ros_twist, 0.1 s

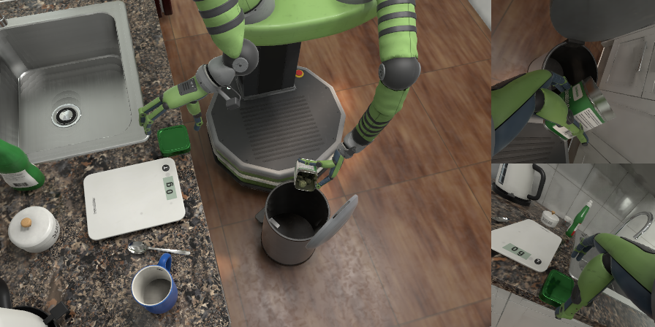R 456 -455 976, 0 -31 -95, 0 -95 31, 105, tips 15 -20 143, 23 101 144, 6 101 144. L 405 -31 452, -23 -95 -23, -62 -4 78, 79, tips 15 6 146, 23 -88 144, 6 -88 144. Camera 1052 -443 1837, -46 13 -88, 26 97 1

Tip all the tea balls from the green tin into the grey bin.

right_twist: {linear: {x: 0.000, y: 0.000, z: 0.000}, angular: {x: 0.00, y: 0.00, z: 0.00}}
right_gripper: {position: 0.106}
right_thumb: {thumb_x: 0.000, thumb_y: 0.000, thumb_z: 0.000}
right_index: {index_x: 0.000, index_y: 0.000, index_z: 0.000}
right_middle: {middle_x: 0.000, middle_y: 0.000, middle_z: 0.000}
left_twist: {linear: {x: -0.006, y: -0.082, z: -0.026}, angular: {x: -0.15, y: 0.53, z: 0.40}}
left_gripper: {position: 0.065}
left_thumb: {thumb_x: 0.000, thumb_y: 0.000, thumb_z: 0.000}
left_index: {index_x: 0.000, index_y: 0.000, index_z: 0.000}
left_middle: {middle_x: 0.000, middle_y: 0.000, middle_z: 0.000}
